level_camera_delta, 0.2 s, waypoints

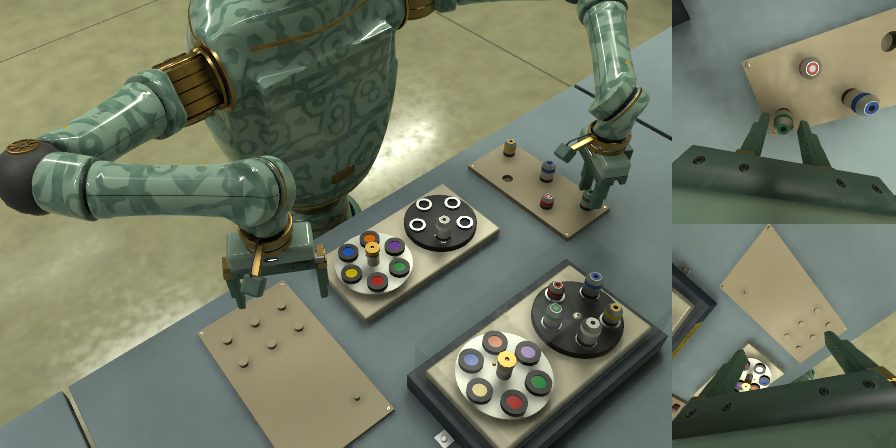R -138 722 524, 0 100 0, -99 0 -11, 108. L 407 868 824, 0 100 0, -10 0 99, 40. Camera 1764, -6 74 67, 100 8 0

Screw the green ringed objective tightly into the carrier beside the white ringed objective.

R500500500 L500504500500500500500
